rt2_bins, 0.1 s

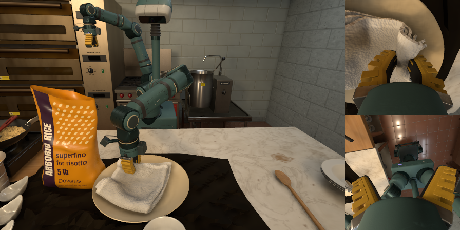R 390 48 448, 0 0 -100, 0 -100 0, 87. L 96 719 70, -5 -13 -99, -32 -94 14, 20. Camera 5 1302 490, -8 -93 -36, -100 8 2

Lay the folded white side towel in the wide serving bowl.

0 128 128 128 128 128 128 1 128 128 128 128 128 128 180
